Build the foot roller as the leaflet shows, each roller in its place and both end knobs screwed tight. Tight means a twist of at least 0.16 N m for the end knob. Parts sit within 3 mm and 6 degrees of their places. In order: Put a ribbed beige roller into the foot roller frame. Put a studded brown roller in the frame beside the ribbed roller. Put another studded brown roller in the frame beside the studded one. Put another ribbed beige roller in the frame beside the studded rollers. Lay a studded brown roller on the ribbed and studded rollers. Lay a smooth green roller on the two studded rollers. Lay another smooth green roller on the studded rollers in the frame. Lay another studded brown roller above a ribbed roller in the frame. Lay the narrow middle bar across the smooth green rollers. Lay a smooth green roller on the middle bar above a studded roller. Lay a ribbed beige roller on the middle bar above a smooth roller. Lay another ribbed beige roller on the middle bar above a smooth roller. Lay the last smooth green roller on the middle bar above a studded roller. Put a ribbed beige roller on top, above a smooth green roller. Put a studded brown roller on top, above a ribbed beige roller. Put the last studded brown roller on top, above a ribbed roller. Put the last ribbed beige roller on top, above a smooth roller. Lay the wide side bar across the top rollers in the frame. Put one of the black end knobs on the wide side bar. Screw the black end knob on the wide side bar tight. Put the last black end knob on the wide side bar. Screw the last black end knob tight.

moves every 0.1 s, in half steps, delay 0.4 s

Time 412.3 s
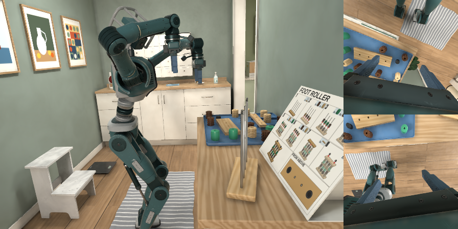C515 R499520523501600499506499400110e443484476 L533542592499600500493500600110e506485662

hold
B500499499
B501497498
B501494495
B502491492
B502488489
B502485487
B503482485
B504479483
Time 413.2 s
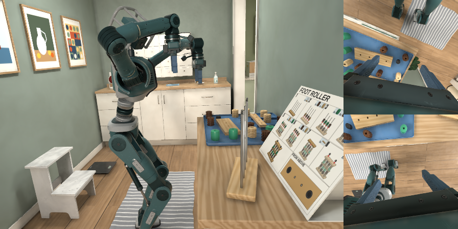C515 R499520521501600499505499400110e442484474 L533542590499600500494500600110e507485659

B504476481
B504474478
B504472476
B505469474
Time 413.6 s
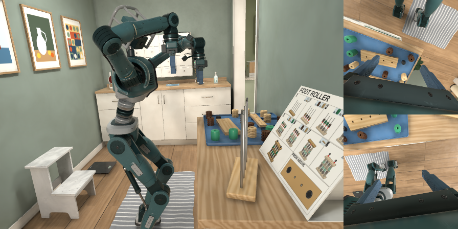C515 R497520511501600499501499400110e439484466 L534542579499600500498500600110e511485649

B505467473
B505466471
B505464470
B506462468
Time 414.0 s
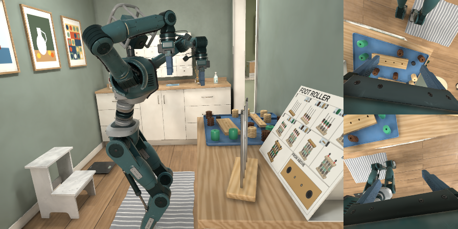C515 R493520496501600499495499400110e432484454 L535542561499600500505500600110e517485631

B506461468
B506461467
B506460466
B506459466
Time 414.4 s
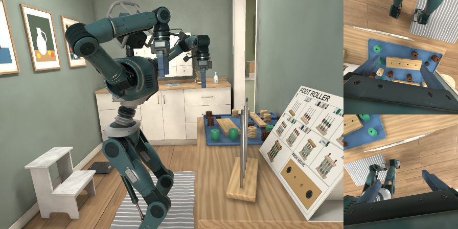C515 R487520476501600499486499401110e422485440 L534542538499600500513500599110e522485609

B506458465
B506459465
B506459466
B506460467
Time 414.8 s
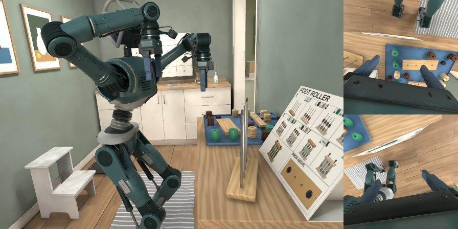C515 R478520455501600499477499403110e410485425 L531542511499600500523500597110e526485583

B506460467
B506461467
B506462468
B506464469
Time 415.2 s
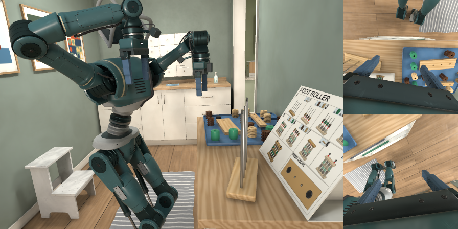C515 R467520433501600499467499406110e396485410 L525542484499600500533500594110e527485556

B505465471
B505467472
B505468473
B505470475
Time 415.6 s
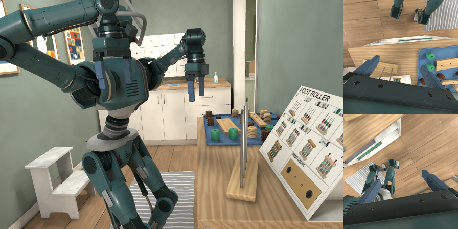C515 R454520414501600499458499409110e381485398 L517542459499600500542500591110e526485531

B504473477
B504476480
B504478482
B503481484
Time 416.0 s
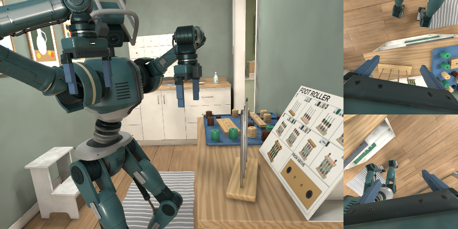C515 R442520399501600498451499413110e368485390 L508542439499600500549500587110e523485510

B503484486
B502487489
B502490491
B501493494
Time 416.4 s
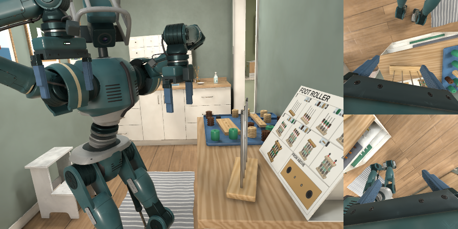C515 R432520389500600498446499416110e359485384 L501542425499600500554500584110e520485496

B501495496
hold
hold
hold
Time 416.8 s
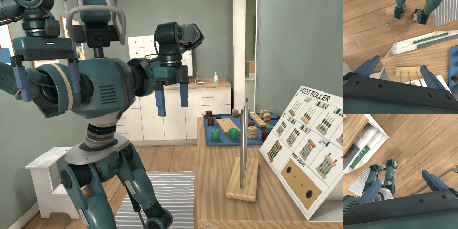C515 R427520384500600499443499418110e354485382 L496542417500600500556500583110e518485489

hold
hold
hold
hold
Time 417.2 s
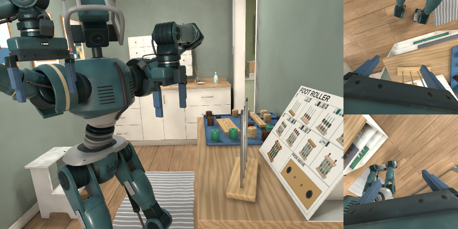C515 R426520383500600498443499418110e354485381 L496542416499600500557500582110e518485488

hold
L503500508500494500500
L506500518500488500500
L511498530500482500500
L514498539500476500496
L519496548500470500500
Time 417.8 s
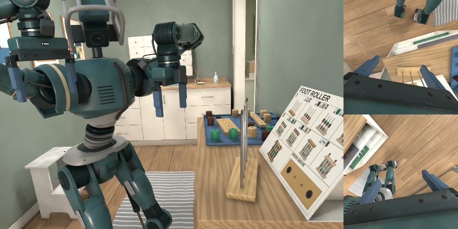C515 R426520383500600498443499418110e354484381 L496542416499600500557500583110e518485489

L521496555502466501494
L526500559500462503504
L529504559500462503507e516490561
L527502557502464504500e512490560
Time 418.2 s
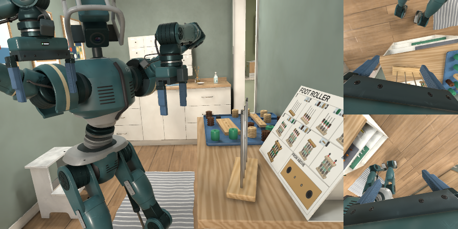C515 R426520383500600498443499418110e354485381 L498542423500600500544500590110e521483497

L523502556502462504500
L526504556502462504500
L529506556500462503496
L531506556500464503500
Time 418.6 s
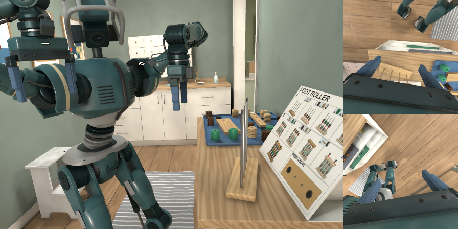C515 R426520383500600498443499418110e354484381 L504542435498600500518501598102e525481509

L531506556500464506500
L533504557500464506500e504508566
L533504557499464504496e500506568
L531502556498464506500e498512570
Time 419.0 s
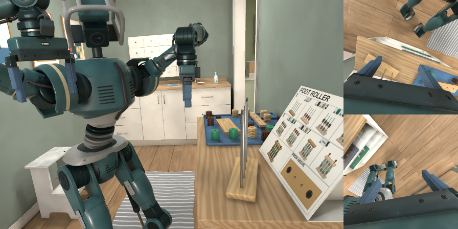C515 R426520383500600499443499418110e354485381 L510543447495600499491501600098e528482523

L529504556498464506500e497518568
L530504554498462506500e494520569
L528504553496464507496e494522566
L532506551496464507500
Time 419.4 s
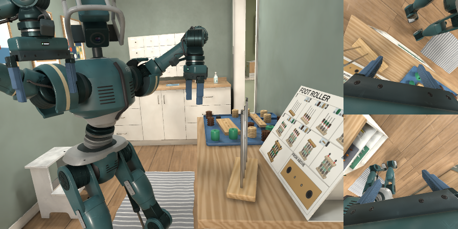C515 R426520383500600498443499418110e354484381 L517544458492600497465500594094e528484537

L535510551496464507500
L538508551495464506500
L540508552492464506496
L540510552492464506500
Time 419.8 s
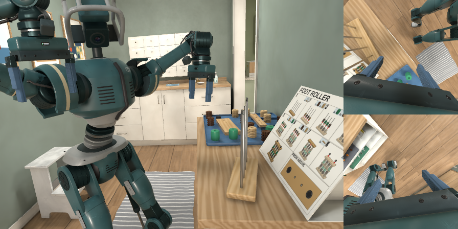C515 R426520383500600498443499418110e354484381 L523544470488599491441500581090e527489552

L540512552492464506500
L541512551492464506500
L542510549490464505496
L541512548490464505500
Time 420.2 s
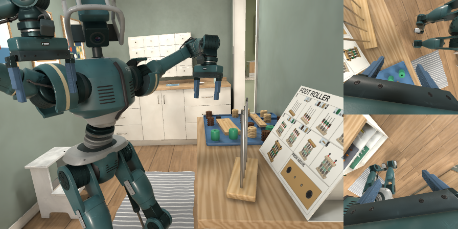C515 R426520383500600498443499418110e354484381 L532546480487598483422500563086e524498565

L542514549489464504500
L542516549489464504500
L541516548489466501496
L544518548489466501500
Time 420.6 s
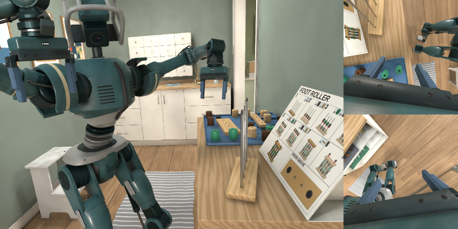C515 R426520383500600499443499418110e354484381 L541548491488596473408500540082e519508577

L548518546489466501500
L550518546487464500500
L550520546486464498496
L549522544486466498500
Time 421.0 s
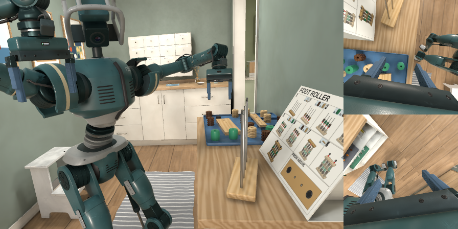C515 R426520383500600498443499418110e354484381 L550552501494593462401500515078e513519585

L549524542486466498500
L549524542487466497500e473538514
L549526542487466497496
L549528542487466494500
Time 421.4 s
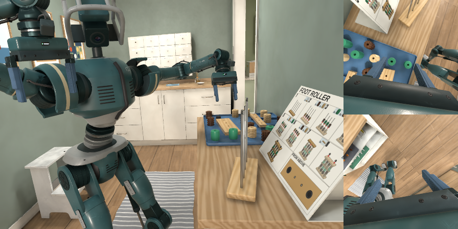C515 R426520383500600498443499418110e354484381 L560556511505588453401500490074e506527590

L547532543487466494500
L550534540487466491500
L554540538487466491496
L552546534487466491500
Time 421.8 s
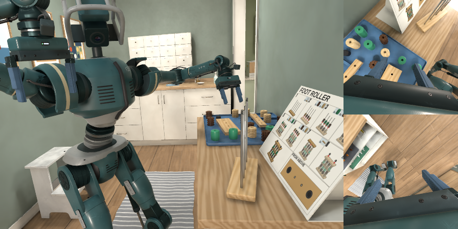C515 R426520383500600498443499418110e354484381 L569560519517584448405500468070e502533592

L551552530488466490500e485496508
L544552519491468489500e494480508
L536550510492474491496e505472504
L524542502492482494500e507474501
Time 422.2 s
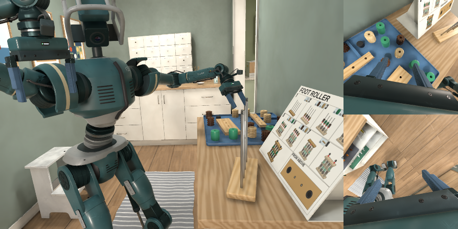C515 R426520383500600498443499418110e354484381 L580568527534577446416500446066e497537594

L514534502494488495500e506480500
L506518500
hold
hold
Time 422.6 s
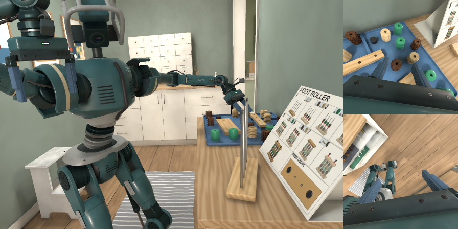C515 R426520383500600498443499418110e354485381 L589578532551570450430500429062e496535596

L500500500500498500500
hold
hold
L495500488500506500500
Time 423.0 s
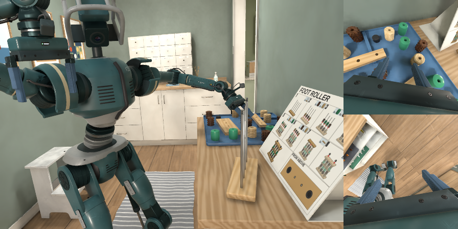C515 R426520383500600498443499418110e354484381 L591583532555568451434500425062e497532595

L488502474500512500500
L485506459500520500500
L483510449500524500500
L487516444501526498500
